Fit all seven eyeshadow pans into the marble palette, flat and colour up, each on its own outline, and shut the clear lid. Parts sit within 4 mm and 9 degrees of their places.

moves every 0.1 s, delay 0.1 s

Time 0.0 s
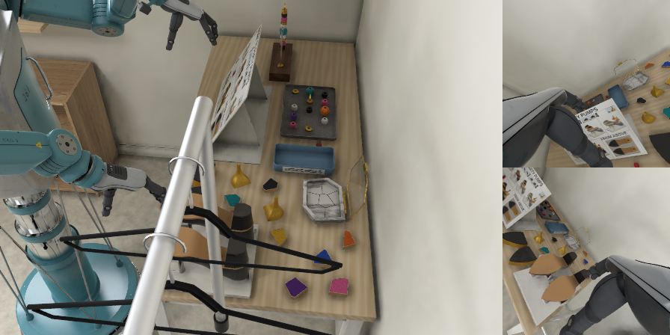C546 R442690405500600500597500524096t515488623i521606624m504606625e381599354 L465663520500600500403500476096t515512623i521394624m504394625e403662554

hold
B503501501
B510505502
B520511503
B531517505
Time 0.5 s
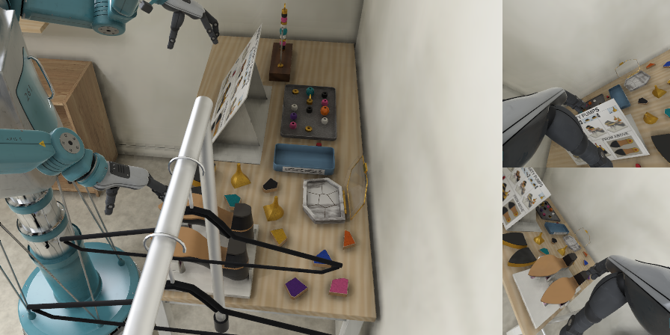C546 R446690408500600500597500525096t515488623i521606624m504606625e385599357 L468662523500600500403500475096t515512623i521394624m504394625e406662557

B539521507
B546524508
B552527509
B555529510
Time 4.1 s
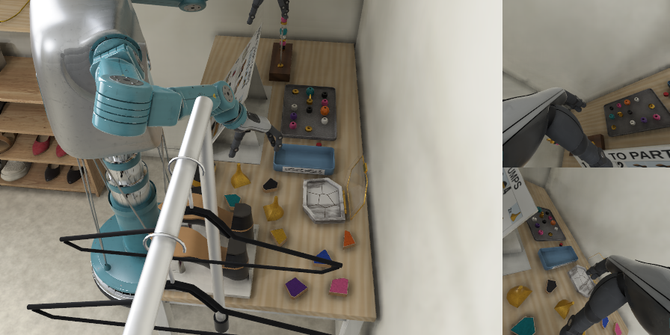C546 R506710469497600499595503532096t515488623i521606624m504606625e448626408 L517680585500600500405500468096t515512623i521394624m504394625e455677618

R526511491500515500500t500511501i500489501m500488500
R531515489500520499500t500512500i500488500m500488500
R531519485499526499500t500511500i500490500m500489500 L500500500
R527523480499531499500t500509501i500495501m500497500
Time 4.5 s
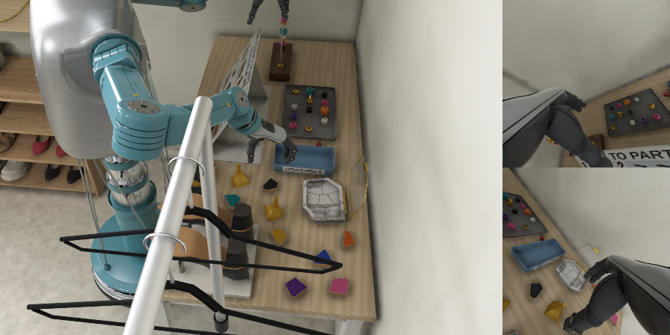C546 R517715465497600500600503507076t515501624i521592626m504592625e454638406 L517680585500600500405500468096t515512623i521394624m504394625e455677618

R518525477500534499500t500502500i500499500m500499500
R508525476499535499500t500505500i500498500m500498500
R501525475499536499500t501517498i500489499m500493499
R498525475499536499500t500500499i500499500m500497500
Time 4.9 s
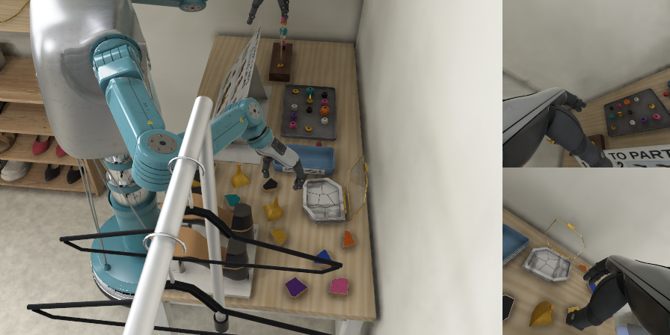C546 R524726455497600502591503458065t515508625i521587626m504589625e459658406 L517680585500600500405500468096t515512623i521394624m504394625e455677618

R496526475499535499500t500496500i500501500
R496526475498535499500
R496526474498535500500
R497527475499534500500
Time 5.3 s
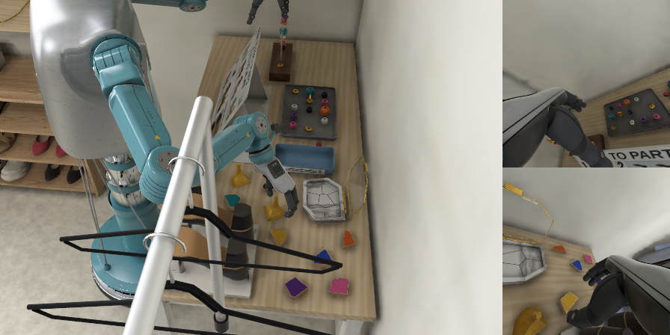C546 R523737444499600501558502418063t515508624i521586626m504586625e461671409 L517680585500600500405500468096t515512623i521394624m504394625e455677618

R498528478499532500500
R499528483499528500500
R500525493499518500500
R501522501499508500500
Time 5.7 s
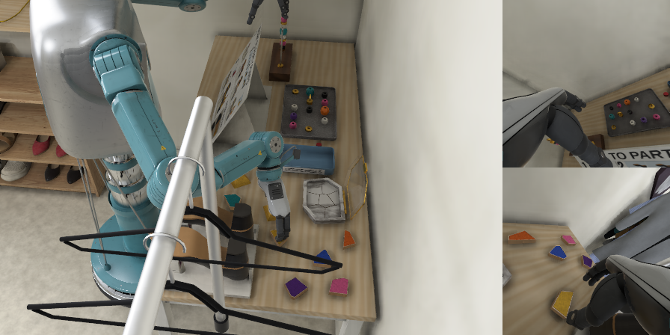C546 R522750436499600501516501401063t515508625i521586626m504586625e462686416 L517680585500600500405500468096t515512623i521394624m504394625e455677618

R501515504499502499500
R501508503
hold
hold
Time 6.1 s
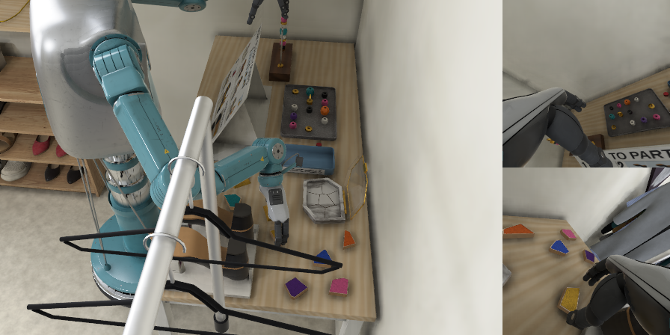C546 R522754437500600500514500401063t515508625i521586626m504586625e463690418 L517680585500600500405500468096t515512623i521394624m504394625e455677618

hold
R500500500
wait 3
R500506500
R501512501
R501515501
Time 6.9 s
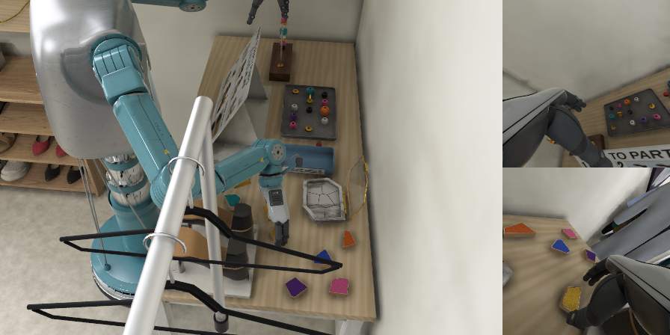C546 R522756437500600500514500401063t515508625i521586626m504586625e463691419 L517680585500600500405500468096t515512623i521394624m504394625e455677618

R501513501
R500511500
R500507500
R500504500500501500500
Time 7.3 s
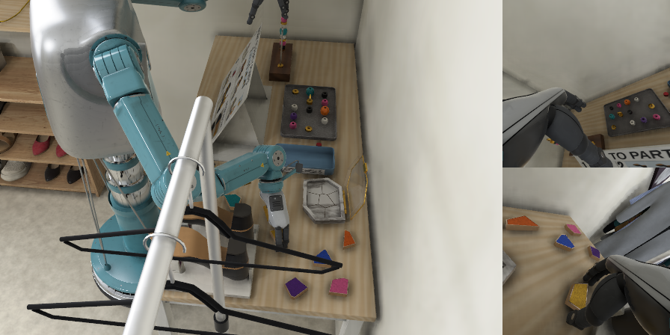C546 R523761437500600500514500401063t515508625i521586626m504586625e462693421 L517680585500600500405500468096t515512623i521394624m504394625e455677618

hold
R500500500500500500500
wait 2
Rt500503500i500499500m500497500
Rt500508500i500493500m500492500
Rt500512500i500489500m500488500
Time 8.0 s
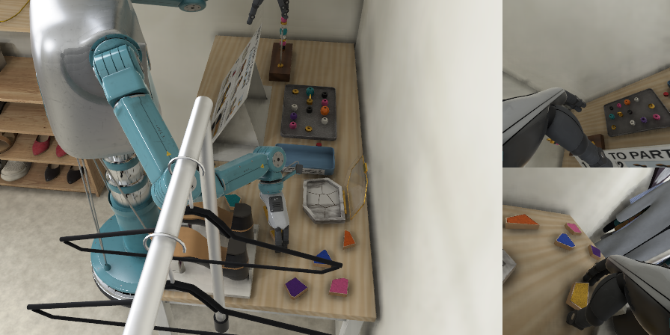C546 R523761437500600500513500401061t515509625i521585626m504585625e462694421 L517680585500600500405500468096t515512623i521394624m504394625e455677618

Rt500511500i500489500m500488500
Rt500510500i500488500m500489500
Rt500497500i500499500m500495500
Rt500500499i500497499m500500499
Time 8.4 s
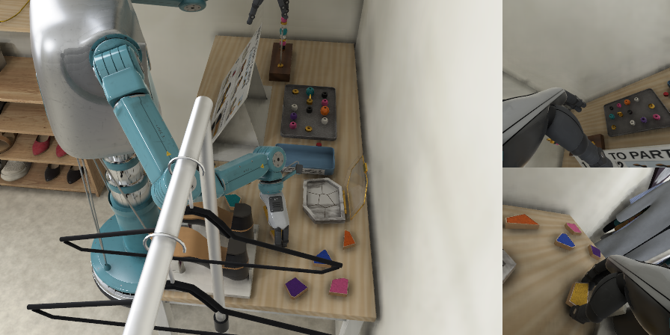C546 R523761437500600500513500401042t515517625i522576626m504572626e462694421 L517680585500600500405500468096t515512623i521394624m504394625e455677618

Rt500506499i499495499m500500499
Rt501513498i499492498m500499499
Rt501514498i499491499m500498500
Ri500491498
